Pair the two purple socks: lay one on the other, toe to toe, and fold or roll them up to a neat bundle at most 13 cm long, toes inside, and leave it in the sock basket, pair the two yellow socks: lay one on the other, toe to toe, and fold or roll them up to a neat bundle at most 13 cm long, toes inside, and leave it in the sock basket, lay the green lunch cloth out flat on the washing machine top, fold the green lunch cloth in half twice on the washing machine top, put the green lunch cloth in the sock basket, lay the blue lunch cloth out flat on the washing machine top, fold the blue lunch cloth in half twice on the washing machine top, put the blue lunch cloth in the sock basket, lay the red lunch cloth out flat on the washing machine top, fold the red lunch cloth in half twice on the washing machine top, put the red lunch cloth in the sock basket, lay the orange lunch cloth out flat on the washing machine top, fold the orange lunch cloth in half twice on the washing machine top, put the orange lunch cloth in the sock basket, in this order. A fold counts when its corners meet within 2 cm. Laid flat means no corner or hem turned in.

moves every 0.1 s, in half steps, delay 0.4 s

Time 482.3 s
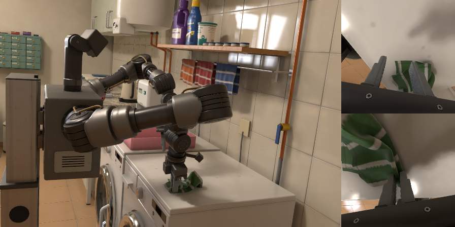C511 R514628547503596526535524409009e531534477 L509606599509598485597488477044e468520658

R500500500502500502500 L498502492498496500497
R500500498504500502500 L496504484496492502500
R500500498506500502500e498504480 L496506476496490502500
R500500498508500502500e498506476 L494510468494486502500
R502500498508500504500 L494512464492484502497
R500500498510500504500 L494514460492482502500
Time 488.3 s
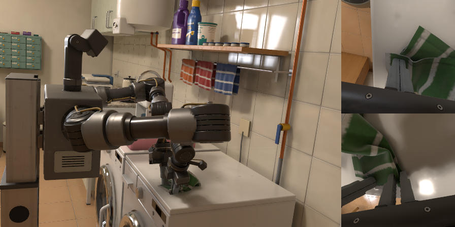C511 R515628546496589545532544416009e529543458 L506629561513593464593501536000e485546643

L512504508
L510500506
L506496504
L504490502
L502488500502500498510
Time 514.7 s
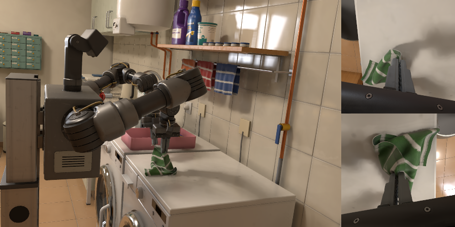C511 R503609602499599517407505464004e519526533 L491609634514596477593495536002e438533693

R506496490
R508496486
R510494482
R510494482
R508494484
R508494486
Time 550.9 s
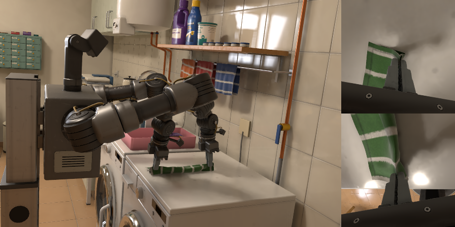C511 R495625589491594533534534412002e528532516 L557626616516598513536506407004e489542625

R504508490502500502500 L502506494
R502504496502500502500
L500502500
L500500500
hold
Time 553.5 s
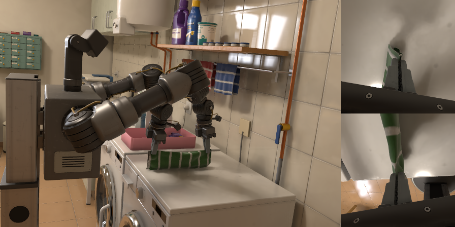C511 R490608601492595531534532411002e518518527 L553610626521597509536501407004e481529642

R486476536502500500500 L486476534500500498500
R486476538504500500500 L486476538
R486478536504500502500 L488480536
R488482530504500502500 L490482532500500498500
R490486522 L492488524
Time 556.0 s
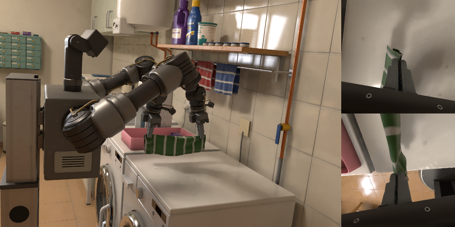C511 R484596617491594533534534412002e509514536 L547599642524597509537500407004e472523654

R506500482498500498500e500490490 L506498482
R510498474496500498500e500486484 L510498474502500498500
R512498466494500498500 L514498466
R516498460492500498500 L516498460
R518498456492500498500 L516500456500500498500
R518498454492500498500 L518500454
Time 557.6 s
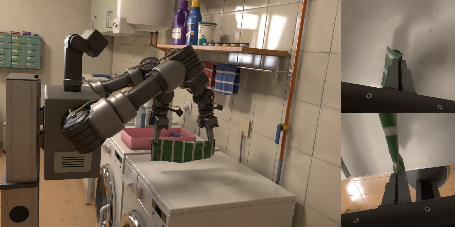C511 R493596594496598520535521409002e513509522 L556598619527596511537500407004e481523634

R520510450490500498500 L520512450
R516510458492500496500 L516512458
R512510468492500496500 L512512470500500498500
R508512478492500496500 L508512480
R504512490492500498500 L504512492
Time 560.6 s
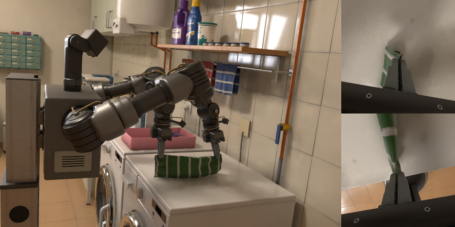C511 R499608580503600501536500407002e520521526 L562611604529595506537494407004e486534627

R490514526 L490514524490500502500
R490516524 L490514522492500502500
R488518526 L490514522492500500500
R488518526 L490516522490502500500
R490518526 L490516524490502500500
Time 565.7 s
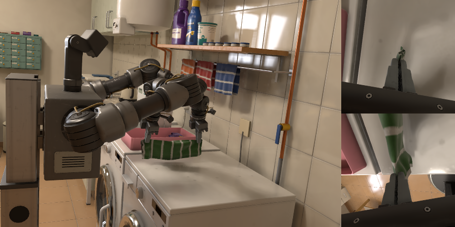C511 R481603626487589544532546417002e517532540 L544605650509594534535529411004e480525640

R490486522512500506500 L492488520522500506500
R494490516510500504500e504504498 L494490514516500506500
R496494510508500502500 L496494508510502504500
L496496504506500502500
L498500502
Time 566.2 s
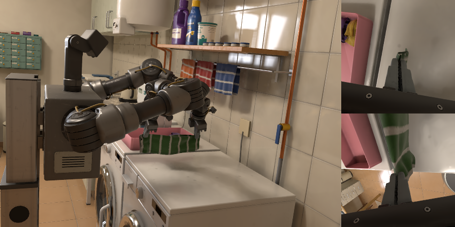C511 R479599632482581555529558424002e519536539 L541601656504584554532550419003e482525631

L500500500
hold
hold
hold
R500498500
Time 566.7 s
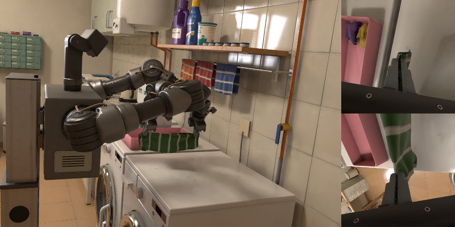C511 R478598634481579559528562427002e520536539 L541600658502580559530556423003e483526629

hold
hold
hold
hold
hold
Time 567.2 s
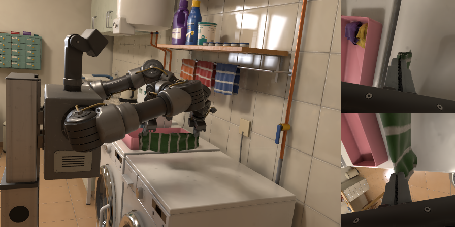C511 R478598634481579559528562427002e520536539 L541600658502581559530556423003e483526629

hold
hold
hold
hold
hold
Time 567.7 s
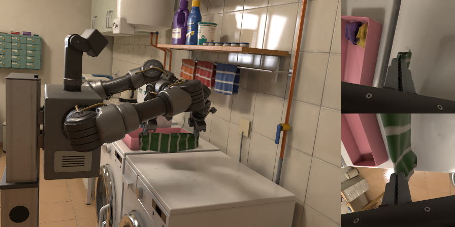C511 R478597634481579559528562427002e520536539 L541600658502581559530556423003e483526629

hold
hold
hold
hold
hold
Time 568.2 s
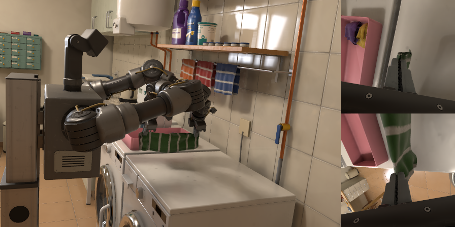C511 R478597634481579559528562427002e520536539 L541600658502581559530556423003e483526629

hold
hold
hold
hold
hold
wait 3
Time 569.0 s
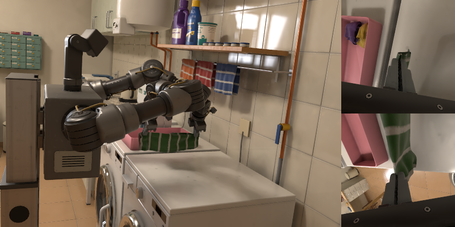C511 R478597634481579559528562427002e520536539 L541600658502581559530556423003e483526629

hold
hold
hold
hold
hold
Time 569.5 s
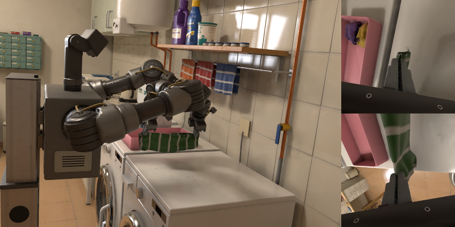C511 R478597634481579559528562427002e520536539 L541600658502581559530556423003e483526629

hold
R500502498 L500502498
R502506494 L502506496
R504512492 L502514492
R504514488 L504518488
R504518486 L506522486498500498500
R504520484 L506522484
R506522484 L506524484
R506520482 L506522484498500500500
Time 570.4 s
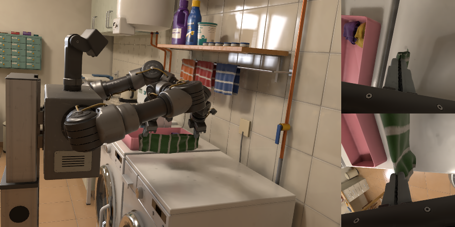C511 R479599632481579559528562427002e521537537 L541603657502581559530556423003e484527628

R508520482 L506520482
R508520480 L506520482
R508522480 L508520480498500500500
R508522478 L508520482
R508522476 L508520478496500500500
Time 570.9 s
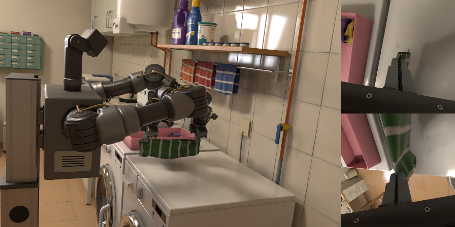C511 R480605628481579559528562427002e524541534 L543608653503582558531554422003e486531626

R510522474 L508522478
R512524474 L510520476496500498500
R510526472 L510520476
R510524472 L510520476496500500500
R510522472 L508520476496500500500
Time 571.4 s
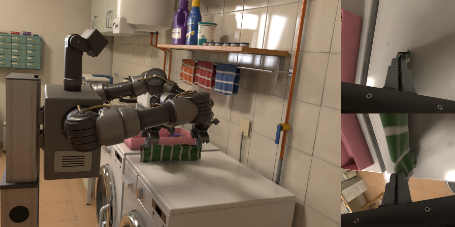C511 R482610622481579559528562427002e527545529 L545614647503583556531552421003e488536623

R510522474 L508518478496500498500
R508522474e508510480 L508518476496500498500
R510524472498500500500 L510518476496500498500
R512524470 L510520474496500498500
R512526468 L510520474496500498500
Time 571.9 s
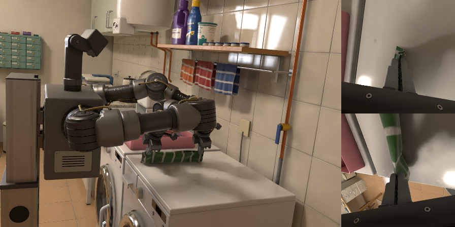C511 R485616616481579559528562427002e530549524 L547618642503585553531550419003e489540619

R512528468498500500500 L510522472494500498500
R512528468 L512522470494500498500
R514524470498500498500 L512520472494500498500
R510522470498500498500 L510518474494500498500
R508520474496500498500 L508514480494500498500
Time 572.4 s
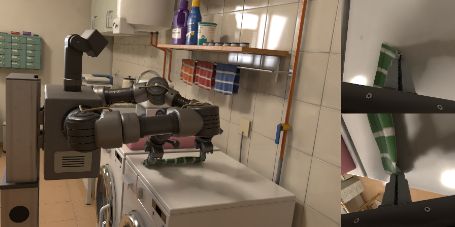C511 R487622609481579558528561426002e533553518 L549623636504586550532546417003e490544616

R506516482 L506510486496500498500
R506510490 L504508490
R502504494
hold
hold
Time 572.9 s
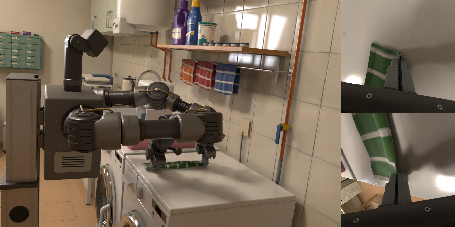C511 R490628601482581556529559425002e535557511 L552628629506589545533541415004e491549612

hold
hold
R502498498498500500510 L500500498496500498510
R502496496494500498512 L502498494492500498511
R502496496490500496500 L502498494486498496500
R502496494486500494518 L502500492484498496513e494478532
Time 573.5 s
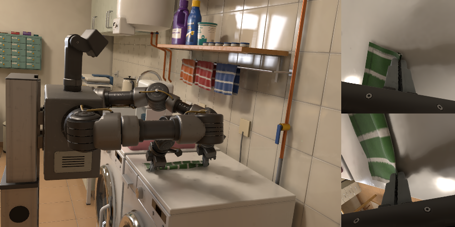C511 R491629600482581556529559424002e535558510 L552629628506589545533541415004e491550611

R504496492484500494500 L504500492482500496500
R504496490486500494500 L504498488484500496500
R504496488488500494500 L504498488486500494500
R504498488488500496500 L504498488488500494500
R504500486488500496500 L506498488490500496500
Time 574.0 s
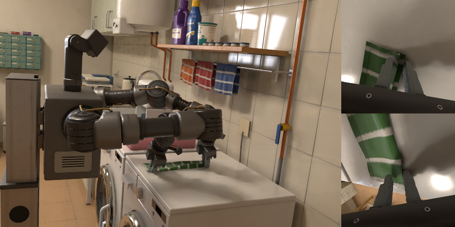C511 R491628599484585551530553421022e534554513 L553629627508592538535533412022e491547616

R506500486490500496500 L506498486490500496500
R506500484490500496500 L506500484490500496500
R506500484490500496500 L506500484492500496500
R504500486490500496500 L504500486492500498500
R506500486492500496500 L504500486492500498500
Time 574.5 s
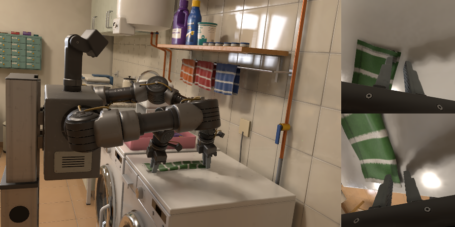C511 R492628596488591540533542415022e531547518 L554628624512596526536521409022e489543623

R504500488492500498500e494480506 L506500488492500498500
R504498488492500498503e492480508 L506500488494500498503
R504492490492500496500 L504492492494500498500
R502486492492500496505 L502486494494500498505
R500478494492498496500 L502476494494500498500
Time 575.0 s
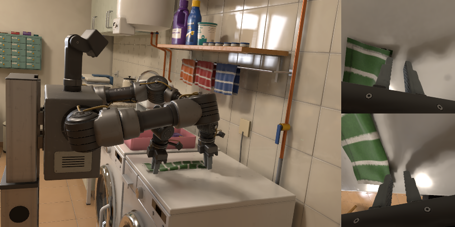C511 R494628592491594533534534412022e530543520 L555628620514597519536513408022e489543625

R502470496492500498503 L502470494496500498508
R502468496494500498500 L502468494496500498500
R502470496496500498500 L500472496496500498509
R502476494498500500500 L498478498496498498500
R504480494500502500500 L496482500494496498500
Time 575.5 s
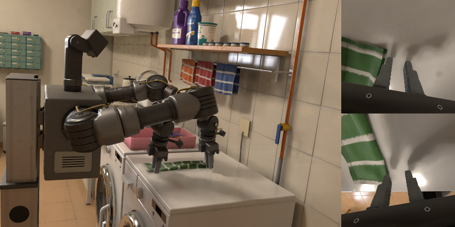C511 R495625591493596527535528410027e528538522 L556626618516598515536508407022e489542627

R506482492500506502500 L492486502494492498500
R506484492500508504503 L490486502494488500503
R506484490502510504500 L486486504494484500500
R508484490502512504500 L484486504494484500500
R506488494 L488490504496488500500
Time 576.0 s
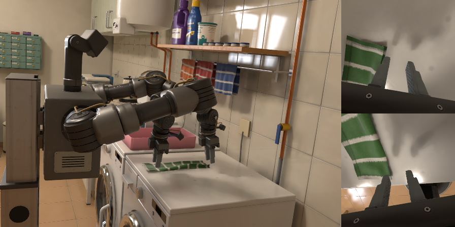C511 R495618589495597524534525409030e527532520 L556619617518598511538503408031e487537631

L494496502
hold
hold
hold
hold
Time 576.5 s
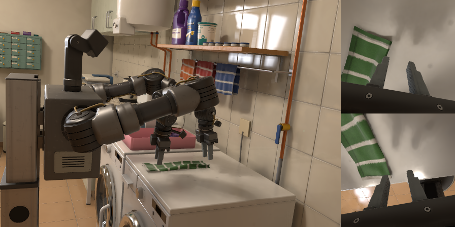C511 R497615587494596526526526407033e528531516 L553616618517598509548499412034e485535635

hold
R504494494502508502500 L490494504496490500500
R508488490504516504500 L480490506494480502503
R512482488504520506500 L474486508492472502500
R512482488504520508500 L472486508492470502500e486484528
R514484486504522508500 L470486510492468502500e482476528
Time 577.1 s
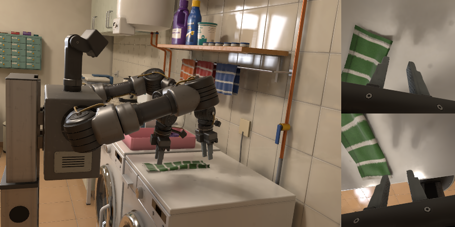C511 R497614587494596526525527407033e528531516 L552616618516598508550499414034e485535635

R514486486504522508500 L466488510492468504500e482476526
R514484486504524508500 L464490510492466504500e482482530
R516484486506524508503 L464488512492464504503e482484530
R516484486506526508500 L464488512490464504500e480488534
R516486486504526508500 L464490510490464504500e480488534
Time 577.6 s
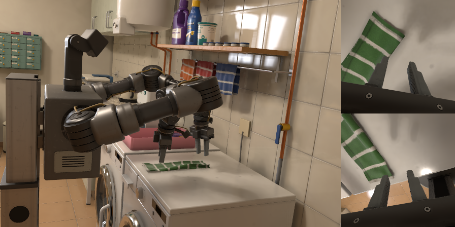C511 R501610584493595531505531405033e530530507 L545613621513599505571494430037e481531642

R516486488504526508500 L464490510492462504500e478488534
R516488488504526508500 L464490510492462504500e478486532
R514488486506526510500 L464492510492464504500e478490532
R514488486506526510500 L466492510492464504504e476488532
R514488486504524508500 L466492510492466504500
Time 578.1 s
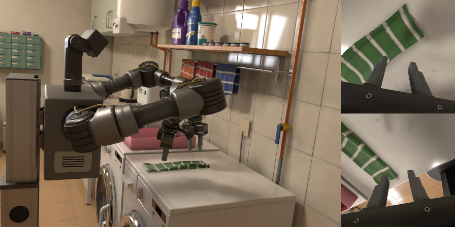C511 R505606580494593536482535408036e531530499 L536610623509600501590492457040e476528651

R514488488504522508500 L466492510492466504500
R514490490504522508500 L468494510492468504500e478492528
R514492490504522508503 L472494508494470504500e478484520
R512492490504520506500 L474494506494472504500e478488520
R512492490504518506500 L474494508494474504503
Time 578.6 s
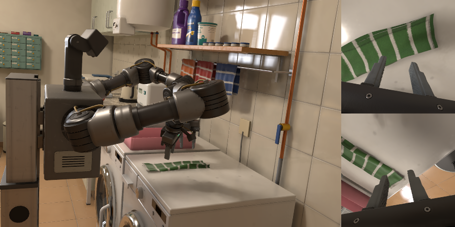C511 R508603577495591542460537416036e532531490 L528608626507600497599493488044e471526659

R510494492502516504500 L476496508494476502500
R510494494502514504500 L480496508496480502505
R506496494502512504500 L484496504496484502500
R506496494502510504500 L488496502496486502500
R504498496502506502500 L492498502498490502500
